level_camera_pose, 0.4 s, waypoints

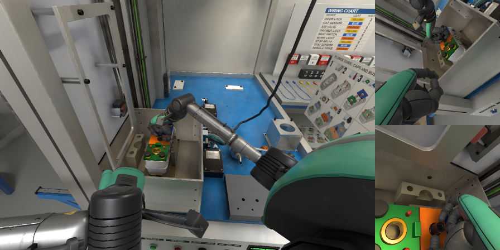R -104 477 541, 0 100 0, -83 0 55, 15, tips 18 26 106, 17 68 107, 6 43 74, -10 40 66, -22 39 60. L -127 365 199, -35 93 7, 4 9 -99, 0, tips 33 -78 95, 29 -110 121, 5 -40 64, -10 -37 59, -22 -38 54. Base. Head -36 36. Camera 1437, 1 60 80, 100 -2 0
R474619385500600500417500555015t500500500i500500500m500500500r500500500l500500500 L468591300465593507504509401000t500500500i500500500m500500500r500500500l500500500 B500500500 E500500

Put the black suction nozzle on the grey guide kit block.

R474619385500600500417500555009t500504500i500495500m500500499r500500499 L468591300465593507505509401000r500500501
